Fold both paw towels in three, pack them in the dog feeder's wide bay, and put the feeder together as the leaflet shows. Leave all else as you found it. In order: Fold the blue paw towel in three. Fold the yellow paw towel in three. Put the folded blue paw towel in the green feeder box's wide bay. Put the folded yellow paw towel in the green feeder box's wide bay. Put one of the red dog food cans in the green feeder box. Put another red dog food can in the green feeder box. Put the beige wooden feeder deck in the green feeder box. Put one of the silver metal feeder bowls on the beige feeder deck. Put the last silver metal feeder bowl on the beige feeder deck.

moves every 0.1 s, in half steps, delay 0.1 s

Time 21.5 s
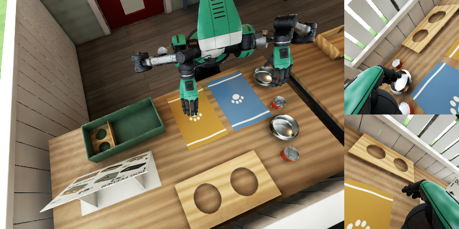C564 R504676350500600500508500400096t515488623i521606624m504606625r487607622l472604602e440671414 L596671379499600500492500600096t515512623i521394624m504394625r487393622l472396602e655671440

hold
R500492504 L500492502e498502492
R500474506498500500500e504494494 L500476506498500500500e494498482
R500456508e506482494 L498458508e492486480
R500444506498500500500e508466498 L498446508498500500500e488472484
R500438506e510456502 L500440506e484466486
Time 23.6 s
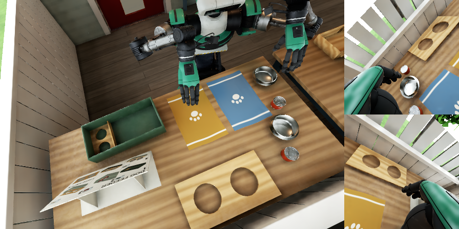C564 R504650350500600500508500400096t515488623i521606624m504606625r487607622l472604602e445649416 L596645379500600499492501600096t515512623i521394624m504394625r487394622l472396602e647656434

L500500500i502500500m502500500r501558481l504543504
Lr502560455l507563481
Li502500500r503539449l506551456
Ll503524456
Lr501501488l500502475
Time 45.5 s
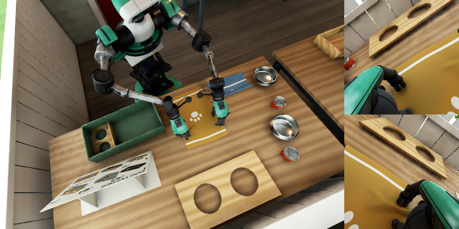C564 R493730333513599502535497406019t516534621i523567624m506568623r490541563l479539557e398662377 L537729350490599493465503594040t514481624i524426625m506426625r490460566l479461559e524686460

Rt499484504i501507502m500506503r500500502l500500502 L502508500t502475493i499512497m500512496l501499497
Rm500511505r500500502l500500502 Lt501486497i500508499m500507499r500500497l501499497
Rm500513505r499501503l500500502 Lt500499501i500503500r500500497
Rt499489502m500510503r500500502l500500501 Lt499507503i500499501m500499502l500500498
Rt499492501m500508502l500500501 Lt499508503m500499502r500499497l500500498
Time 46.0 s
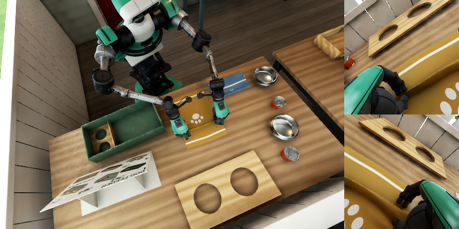C564 R493729333513599501535497406032t516525624i524572625m506571625r490541565l479539558e398662377 L537730350490599492465504594006t516459620i523438623m506438622r490460561l479460555e525687460

Lt499506502i501499501l500500498
R500502498500500500500t499495501 Lr500499498l500499498
Rt499496501 Lr500499499
Rm500502501 Lt500501501i500501500m500500501
Rm500500501
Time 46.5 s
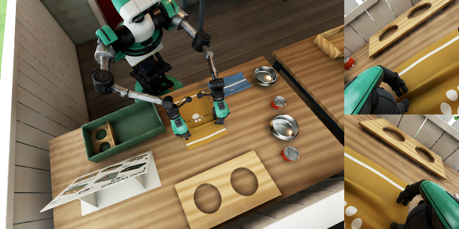C564 R493729332513599501535496406041t515519625i524572625m506577626r490540566l479539559e398661377 L537729349490599492465504594011t516464623i523437624m506438624r490458558l478459552e525687460

R500504500t499499500m500499501 Li500501500l500500501
R500508500t500504500i500497500m500494499 Lt500502501m500499501r500500501
R500514500502500502500t501511498i499495499m500493498r500500499 L502508500t499506501i500497501m500496501r500501503l501502502
R500516500t502521495i499490498m500489496r500500497l500500498 L504510500t499510502i500494501m500493502r500502506l501502504
Rt502528492i499488497m500488496l501500497 Lt499512502i500493501m500492502l500501503
Rt501518495m500492498r500500497 Lt499512501m500492501r500500504l500500502
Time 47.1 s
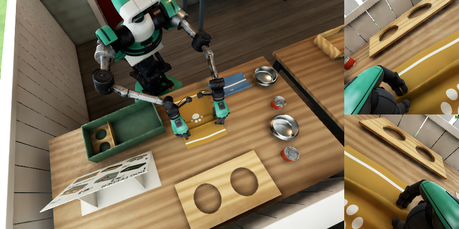C564 R493730333512599502535497406012t517537621i523563624m506565622r490540564l479539558e399662377 L538729349490599492465504594019t516467623i524433625m506435624r490460563l479461556e524686460

Rt500504500i500497500m500497501r500500497l501501497 Lt499513501m500493501r500500502l500500502
Rt499496503i500499501m500500502 Lt499509502i500502500m500497501r500500502
Rt499494503i500501501m500501502r499500497l500500498 Lt499505502i500501500m500498501l500500503
R500508502t499495502m500501502r499500497l500500498 Lt500494500i500504499m500503500r500500499l500500501
Rt499495502i500501501 Lt501486497i499507498m500507498r500500497l501499498
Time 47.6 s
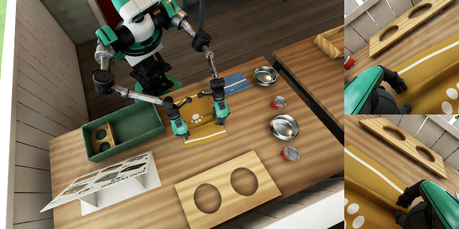C564 R493730332512599501535497406006t516540622i523560624m506561622r490540560l479539554e399662377 L538729349490599492465504594025t516472624i524432625m506431625r490460566l478461559e524686460

Rm500501502 Lt501478493i499511497m500511496
Rt499494502i501502501m500502502r500500502l501500502 Lt501479492i499511497m500511496r500500497
Rm500504502r500500508l500499506 Lt501486495i499508498m500508498r500500497l500500498
R500510502500500500500t500500501i500499500m500502502r500500506 L500506500498500500500i499506499l500500498
R500510502498500500500t501508498i499495499m500498500r500501502l500500502 Lt501492497i499507498m500504499r500500497l500500498
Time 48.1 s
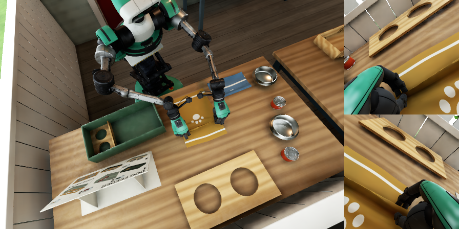C564 R493730332513599501535496406008t516538622i524561625m506561623r490540564l479539558e398662377 L538730349490599492465505594000t516454619i523442623m506442622r490460561l479460555e525687461

R500510502498500500500t502516494i499491497m500494498r500500497l501501498 L500506500498500500500t501490496i499508498m499505499r500500497l500499498
R500510500498500498500t502519492i499490496m500491497r500500497 L500506500498500498500i499509498m499506499l500499498
R500508500498500498500r500500497l501501497 L500506500498500498500r500499498l500499498
R498508500498500500500r500500497 L500508500498500500500t501488495i499509497m500506498r500499498l500499498
R498508500498500500500i498491497l500500498 L500508500498500500500i499510497m500507498
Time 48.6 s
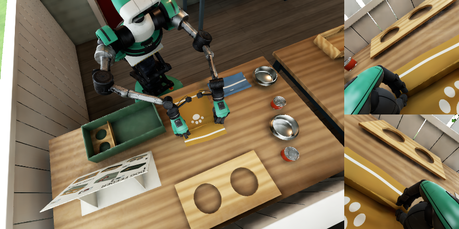C564 R493730333514599498535493407000t517545621i523557624m506557622r490540561l479540555e398662377 L538729349491599489465508593000t516455620i523443624m506444622r490459558l478459552e526688462

R500506500498500500500t501514494m499495499r500501497l500500498 L500506502t502487495r499499499
R500504500l500500498 L500504500
R498502500m500494499r500501498l500501498 L500502500500500500500t502486494i498510496m500507497r499498499
R498498500t501515493i499490497m500494498r500501498 L500498500t501485494m500508497
Rl500501499 Li498511496
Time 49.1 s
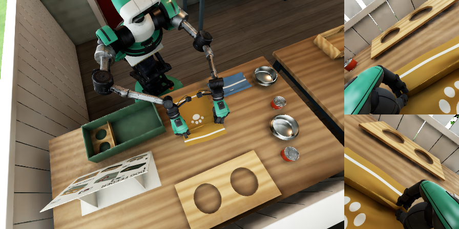C564 R493730333514599497535492407000t517545621i523557624m506556623r490541558l479540552e397662377 L538729349492599488465509593000t516454621i523443625m506444623r490458556l478458551e527688463

R500498500t501516493i498489496m499494497l500501499 L500498500
Rm500493497r499501499 Lt501491497i499508497m499505498l500500499
Lt500497499i499505498m499503499
hold
R498486504502500500500 L498488504504500500500m500503499
R494464512508500502500 L496464512508500502500
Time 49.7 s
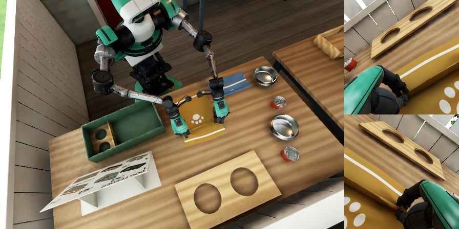C564 R493729333514599497535493407000t517545621i523557625m506556623r490543556l478542551e397661377 L538729349491599488465508593000t516455622i524443625m506444624r490457556l478458550e527688463

R489442526508500504500i498489496 L489442526508500504500
R483432544 L485432544506498502500t500495498i499506498m500504498
R479434558498500500500t501517492 L479436560500498500500t500492497i498507498m500505498
R474446569492500498500 L474446571492500498500t501490496i498508497m500506497
R470460579488500496500 L470462581488502496500t501488495i498509497m500507497e554512583
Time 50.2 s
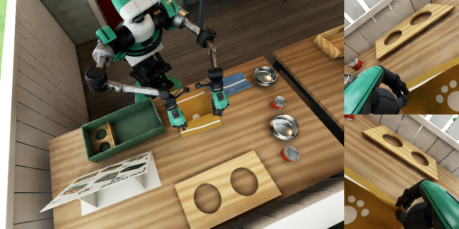C564 R489714343513599499535495406000t517545622i523556625m506556623r489543556l478542551e389653378 L534714360491599491464506593000t516455622i524444625m506445624r489457556l478458550e536686473

R468472585486500496500 L468474587486502496500t501485493i498511496m499508496e550512587
R466486587486500496500 L466490589486500496500t502483492i498512495m499509495e542516589
R466502589484500496500e476488505 L466504591486500496500
R466514587484500494500 L466514589486502496500
R468526587484500494500 L466524587484502496500
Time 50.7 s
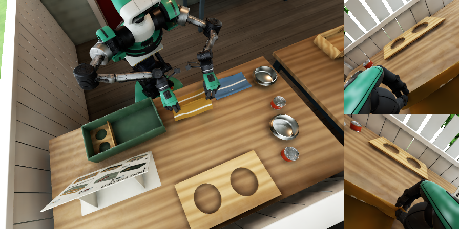C564 R481710365518597485534479408000t517545622i523557625m506556623r489543556l478542551e381650379 L526709382496597477465521591000t517455622i524445625m506446624r490457556l478458550e546690497

R470542579484500496500 L470540579482500496500
R476552565482500494500 L474554567482500494500
R481558550482500494500 L479558552484500494500m500508496
R487554534484500496500 L485556534486502496500
R494540520490500496500t501512495i499491497m499495498 L492540520490502498500t501485493i497510496m500507497r500500501l500500501
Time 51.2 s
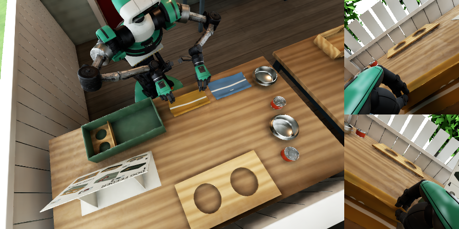C564 R475720381524593471533464412000t517545622i523557625m506556623r489543556l478542551e385654378 L520720398502593462467536587000t517455622i524445625m506446623r489457556l478458550e547696515

R498520510t500509497i499493498m499496499 L496520510t500494498i498506498m500503499r501502503l501502502
R498504506t500508497i499494498m500497499 L498504504498500500500t499507502i499498500m500497501r500502505l501503505
Rt499501500i499498499m500500501r500500502l501499503 L498500502t498511502i500496500m500495501r500502508l501502508
R498500502t499491502i500504500m500505502r501498507l501497505 L498500504t498514502i500493500m500492501r500501507
R498500502t498487502i500506500m500506502r501498509l500498505
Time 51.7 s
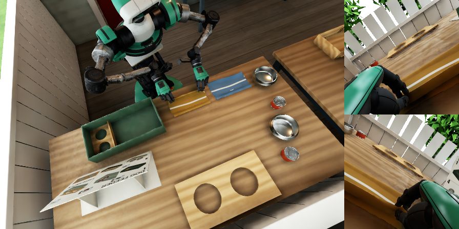C564 R474725384526591467532460414000t516544622i523557625m506556624r490542557l478541553e389657377 L518725401503591458468541585005t516462624i524442625m506442625r490460563l478461557e546698520

R498500504t499487502i500506501m500506501 L498498502m500495501r500500502
Rt499491501i500506501m500505501r500500504l500500502 L498498502t500503500i500497500m500497500
R500500504m500504500 Lt500504500i500495500m500495500
Rt500495500i500504500m500505500l501500502 L500500504i500496500
R496498514 L496498516
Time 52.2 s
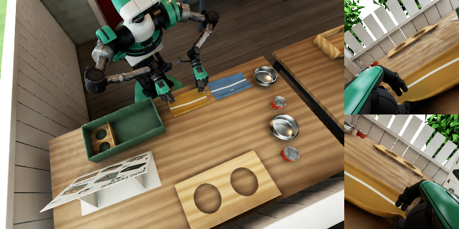C564 R473725385526591467532460414020t515530625i523564626m506564626r490541566l478539557e390658377 L518725401503591458468541585020t515471624i524435625m506435625r490460566l478461559e546697521

R487494532l500500502 L487496534
R487476542506500502500i500502500l500500501 L489478542506500502500t500501500i500499500
R497446538516498506500i500501500 L501446538516500506500
R525438527520496508500t500497500i500503500m500503500 L527438529522502507500t501504500i500497500m500497500
R562454519518494506500 L564456521520506506500
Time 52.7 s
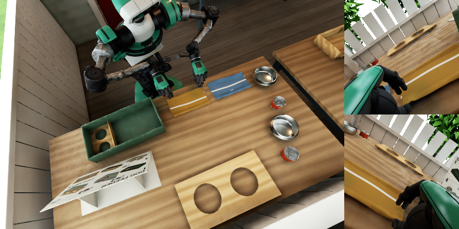C564 R472718393524594474534467412027t515526624i523568626m506568625r490541566l479539559e390653378 L517717410500593464467534588026t514474624i524432625m506433625r490460566l478461559e548690526

R586474516516494506500t500496500i500504500m500505500 L594474516516508508500t500505500i500496500m500495500
R596484514514494504500t500497500i500504500e570486512 L606482516514508508500i500497500
R596486512514492502500t500496500i500504500m500504500 L606486516512508506500t500505500i500495500m500495500
R594486514512492502500t500496500i500504500m500503500 L604486516512508504500
R592488514512492502500t500496500i500503500m500503500 L602486516512506504500t500505500i500495500m500495500
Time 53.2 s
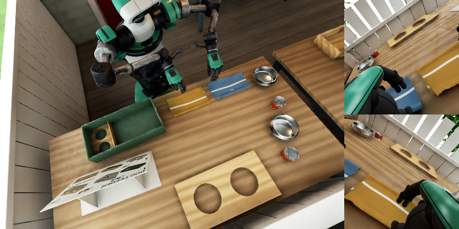C564 R495712398520597488540481410038t515521624i523573626m506574626r490541566l479539559e407651381 L542712415493597478472520594039t515480624i524426625m506426625r490460566l478461559e548682533

R594490512512492502500t500496500i500504500m500504500 L602488516512506506500e504488492
R596490512512492502500t501496500 L602490516512508506500t500505500i500496500m500496500
R596488512512492502500t501495500i500504500m500504500 L602490516512508504500i500497500m500497500
R594488512512494502500i500503500m500503500 L602488516512508502500t500505500i500495500m500496500
R592488512510494502500t500495500i500505500m500505500 L600488516512506502500m500496500
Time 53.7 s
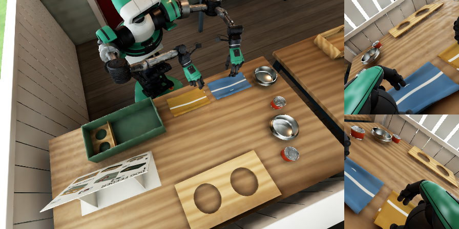C564 R521709402516599501547493412049t515515624i524579626m506579626r490541566l479539559e426653389 L569709420486598489477508597051t515486624i524421625m506420625r490460566l478461559e549681528

R582490510508494502500 L590488514510506502500t500504500i500496500m500496500
R566492508508494500500t500496500i500504500m500504500 L572492512508504502500
R542496505506496500500 L546494507506502500500
R516498500 L518496502
hold
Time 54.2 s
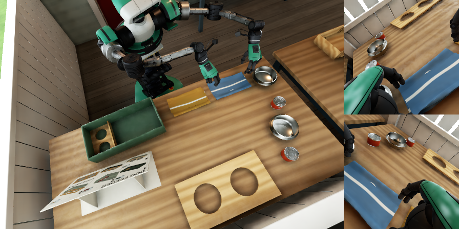C564 R537708405513599509551501414059t515510625i524584626m506584626r490541566l479539559e436656396 L587707423483599497481500598059t515490624i524416625m506416625r490460566l478461559e550681518

L498498502500500500500
L500500502
hold
R510508490 L498508488
R527522477498502498500e516530508 L495522466500502500500
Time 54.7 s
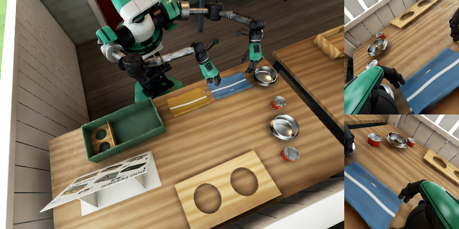C564 R538708405514599509551501414060t515509625i524584626m506584626r490541566l479539559e437656396 L588707423483599497482500598059t515490624i524416625m506416625r490460566l478461559e550681517

R543540463498504498500e530560517 L491542442498504500500
R557556449498506500500e541570533 L488556424498504498500
R553570451 L490566430498504498500
R537574467498502498500 L493570450
R518564484 L497564476
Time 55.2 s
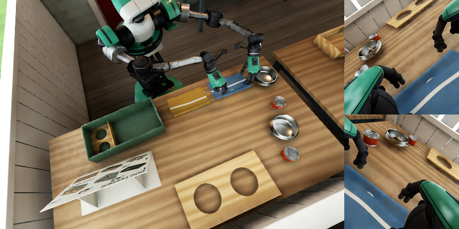C564 R550722394514599508548500412060t515509625i524584626m506584626r490541566l479539559e446671404 L586721408483599497485501599059t515490624i524416625m506416625r490460566l478461559e549686504

R506548494e506538510 L496548492
R502530498e502532506 L498528500
hold
L500514500
hold
